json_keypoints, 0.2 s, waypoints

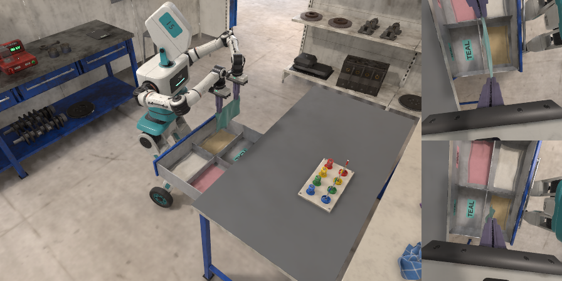R 422 -29 1015, 0 0 -100, -98 20 0, 2. L 459 142 1013, 0 0 -100, -98 21 0, 2. Base. Camera 1018 -1294 2052, -34 65 -67, 90 44 -2
{"right": {"points": [422.0, -29.2, 1134.6, 432.8, -31.1, 1014.6, 411.3, -26.6, 1014.7]}, "left": {"points": [458.9, 141.5, 1133.4, 448.5, 144.3, 1013.4, 469.9, 139.7, 1013.4]}, "base": [0.0, 0.0, 0.000]}

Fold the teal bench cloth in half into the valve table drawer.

{"right": {"points": [422.2, -27.9, 1134.5, 432.4, -29.9, 1014.5, 412.1, -25.6, 1014.5]}, "left": {"points": [459.0, 143.2, 1133.0, 448.8, 145.6, 1013.1, 468.9, 141.3, 1013.0]}, "base": [3.8, -0.3, -0.035]}
